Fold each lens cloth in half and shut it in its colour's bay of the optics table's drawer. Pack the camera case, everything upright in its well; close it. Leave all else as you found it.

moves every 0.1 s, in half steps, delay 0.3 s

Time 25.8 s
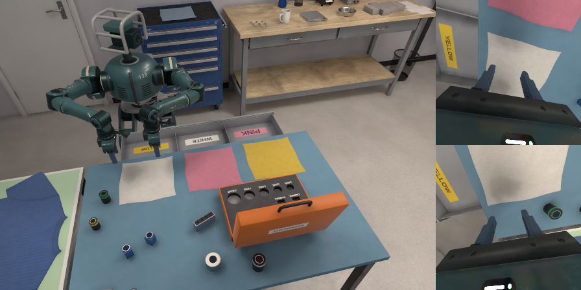C544 R386734478500600500519500402055e323684519 L431736486499600499520500402055e475696547

hold
hold
hold
R501512494 L501510492
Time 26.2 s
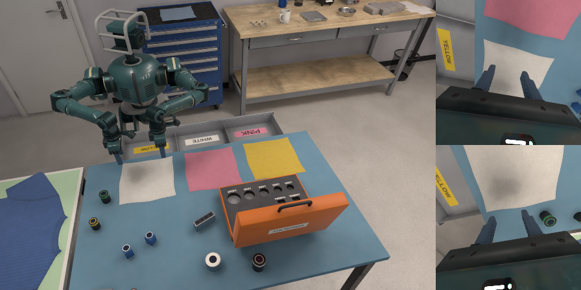C544 R389734477500600500520500402055e325684518 L434736486499600499520500402055e477696547

R502526486500500500503 L503522484500500500503
R504540478500502500500 L505538481
R504546474500502500493 L506548477500502500496
R502550476 L505554472
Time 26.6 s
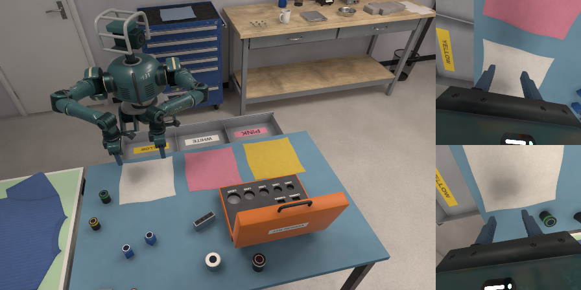C544 R389737476500600500520500402058e326685518 L434738484499600499520500402055e476697546

R500552478500502500500 L503554470500502500495
R502554478 L503554472
R502554478 L502552478
R501554484 L498552487
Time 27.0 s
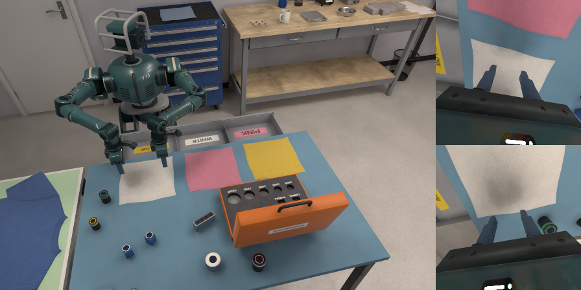C544 R389747471500600500518501402051e329691516 L435749479499600500519500402050e473702544

R499550494 L499552494
R500536498498500500500 L500540498
R500522500 L502524500
R502510500 L500510502
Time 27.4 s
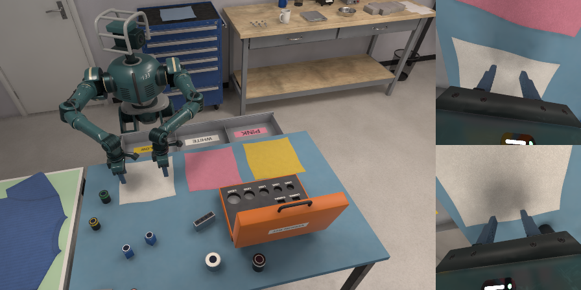C544 R390759467500600501518501402051e331698515 L435760475499600500519500402050e470708543

L500504502
R500500500
hold
hold
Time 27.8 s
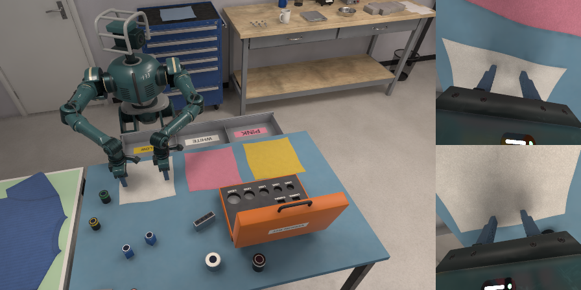C544 R390762467500600500518500402051e331699515 L435764476499600500519500402050e470710543

hold
R500504502 L500502500
R502506502e500502500 L500504500e500494500
R502510502e500502500 L500508500
R500512502 L500508500
R498512502 L500510502
R500512502 L500510502
